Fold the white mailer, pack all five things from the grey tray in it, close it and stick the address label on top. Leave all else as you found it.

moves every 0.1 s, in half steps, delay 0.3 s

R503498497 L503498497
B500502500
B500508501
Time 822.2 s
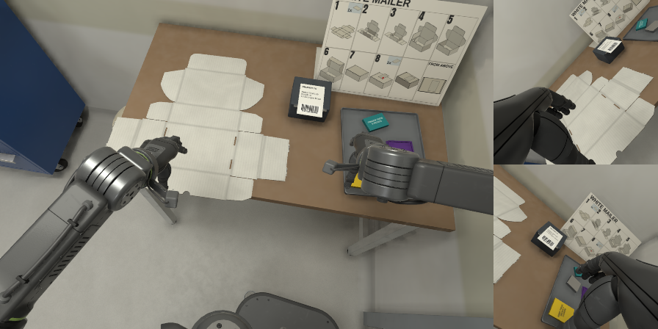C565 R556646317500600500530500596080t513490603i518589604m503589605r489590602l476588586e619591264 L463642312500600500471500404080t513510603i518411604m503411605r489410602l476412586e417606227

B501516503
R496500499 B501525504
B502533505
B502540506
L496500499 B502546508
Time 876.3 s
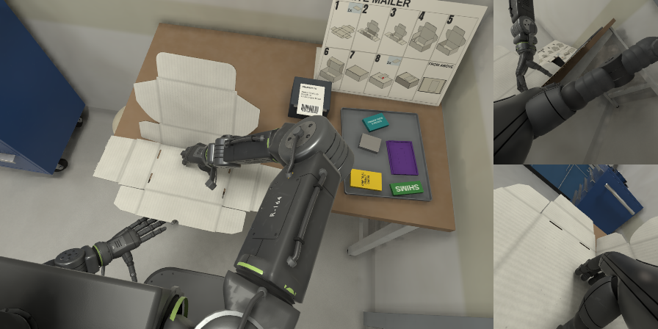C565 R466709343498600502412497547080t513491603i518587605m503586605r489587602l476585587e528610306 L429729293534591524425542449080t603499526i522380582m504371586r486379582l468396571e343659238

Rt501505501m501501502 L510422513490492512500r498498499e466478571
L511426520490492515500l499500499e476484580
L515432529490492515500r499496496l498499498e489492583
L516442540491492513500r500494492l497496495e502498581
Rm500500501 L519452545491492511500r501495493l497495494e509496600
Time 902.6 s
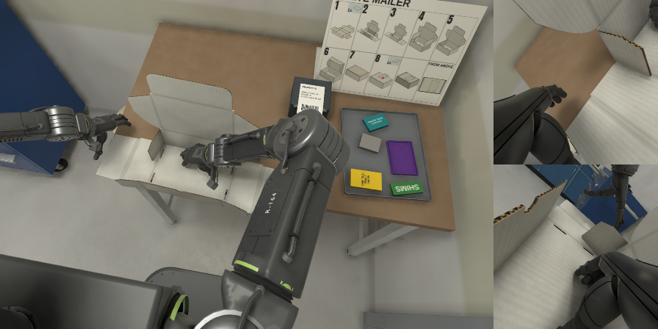C565 R466709342498600502410497543080t513489603i517586605m501580604r489587602l476585587e526608307 L404703360494599485460484410080t513531589i518390590m504390591r490389587l474394569e342617313

R497498492 L499536492
R497498492498498499500 L497526479
R498500493 L493514465
L491506461
L492504467m500503502
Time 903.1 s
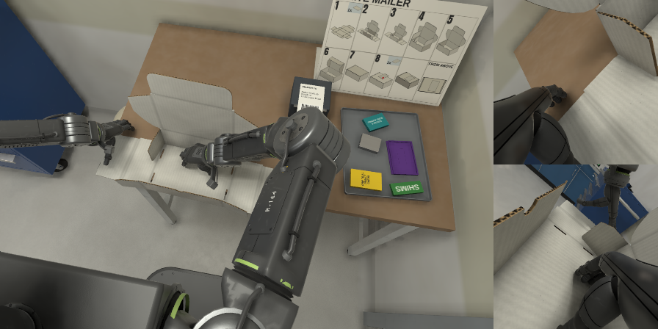C565 R465709342498600501409498542080t512492604i517586605m503584605r489587602l476585587e526607307 L405710359495599484467483407080t513531589i518390590m503389590r490389587l474394569e344622313

R500500497 L494502474m500503503
L494502476m500504503
L494502476m500505503e496492499
R500502497 L495500478m500505503e496492499
R500506497 L499492486m500505504
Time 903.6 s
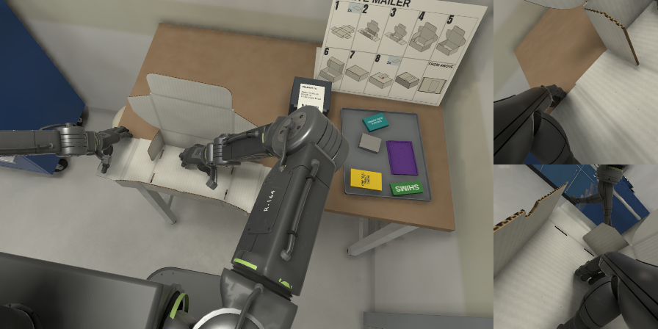C565 R465708342498600501409498542080t512493604i517586605m503586605r489587602l476585587e525607307 L404710354495599485467484407080t513531589i518389589m503386589r490389587l474394569e341623310

R501512498 L502484494i500502501m500505503
R501516498 L504476501
R503518497 L503472500499502502500
R503518497 L491466477504508498500i500499500m500498499
L478462446510516495500
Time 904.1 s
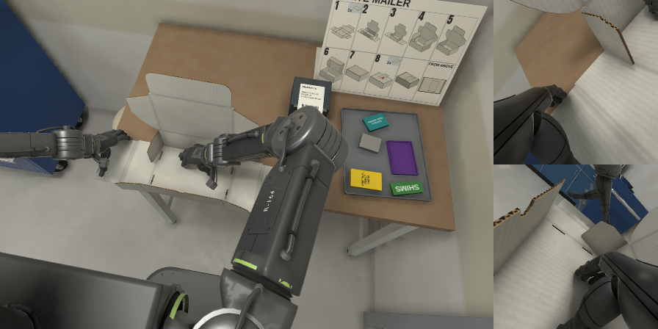C565 R465709342498600501409498542080t512492604i517586605m504585605r489587602l476585587e525607307 L403708351495599485467484407080t513531589i517391590m503392592r490389587l474394569e340621310

L467466416514522493500
L461472401515524492500m500499499
L461484395514524493500m500499499
L462496394512524492500
L464508395511524494500
